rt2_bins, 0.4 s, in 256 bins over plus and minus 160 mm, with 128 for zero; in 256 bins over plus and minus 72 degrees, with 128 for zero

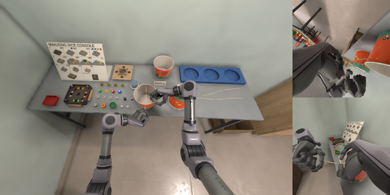R 511 -48 985, -46 53 -71, 63 76 16, 4, tips 15 33 109, 22 60 110, 5 43 74, -11 40 66, -27 38 60. L 455 -12 981, 67 -74 2, 58 55 60, 0, tips 15 -41 108, 21 -49 109, 5 -45 63, -12 -43 56, -28 -40 51. Base. Head 0 62. Camera 224 0 1596, 47 0 -88, 0 -100 0

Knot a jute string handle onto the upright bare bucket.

0 92 135 141 136 155 101 244 128 128 128 128 128 128 128 128 128 128 128 128 128 128 128 116 127 155 124 148 139 255 128 128 128 128 128 128 128 128 128 128 128 128 128 128 128 128 128 128 128 128
